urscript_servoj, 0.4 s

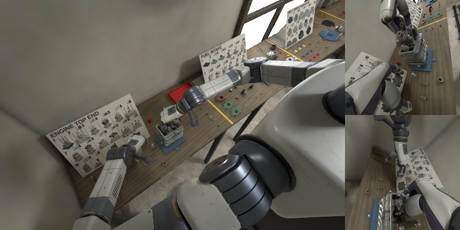R joints 54 14 -86 101 38 -58 28, 419 131 227, 1 1 -100, 47 88 1, 0, tips 15 36 124, 17 59 125, 7 45 63, -10 42 56, -22 42 51. L joints 19 72 -55 109 72 -29 -19, 417 296 170, 0 0 -100, -67 74 0, 81, tips 15 2 124, 24 -95 125, 6 -95 125, -10 -40 66, -22 -39 59. Torso joints 938. Base. Camera 88 344 950, 44 -31 -84, -58 -82 0
servoj([0.9469, 0.2427, -1.5048, 1.7684, 0.6642, -1.0052, 0.4954]) # right
rq_move(254) # right
set_thumb([0.015, 0.036, 0.124]) # right
set_index([0.017, 0.059, 0.125]) # right
set_middle([0.007, 0.045, 0.063]) # right
set_ring([-0.010, 0.042, 0.056]) # right
set_little([-0.022, 0.042, 0.051]) # right
servoj([0.3402, 1.2591, -0.9661, 1.9064, 1.2644, -0.5089, -0.3386]) # left
rq_move(39) # left
set_thumb([0.015, 0.002, 0.124]) # left
set_index([0.024, -0.095, 0.125]) # left
set_middle([0.006, -0.095, 0.125]) # left
set_ring([-0.010, -0.040, 0.066]) # left
set_little([-0.022, -0.039, 0.059]) # left
set_torso([0.938])
set_base([0.000, 0.000, 0.0000])

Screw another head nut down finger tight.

servoj([0.9252, 0.2219, -1.4899, 1.7774, 0.5952, -1.0743, 0.5948]) # right
rq_move(255) # right
set_thumb([0.019, 0.053, 0.118]) # right
set_index([0.019, 0.043, 0.119]) # right
set_ring([-0.010, 0.044, 0.056]) # right
set_little([-0.021, 0.041, 0.051]) # right
servoj([0.3397, 1.2600, -0.9665, 1.9055, 1.2674, -0.5070, -0.3418]) # left
rq_move(38) # left
set_thumb([0.015, 0.002, 0.125]) # left
set_ring([-0.010, -0.040, 0.065]) # left
set_little([-0.021, -0.039, 0.060]) # left
set_base([0.000, 0.000, -0.0001])
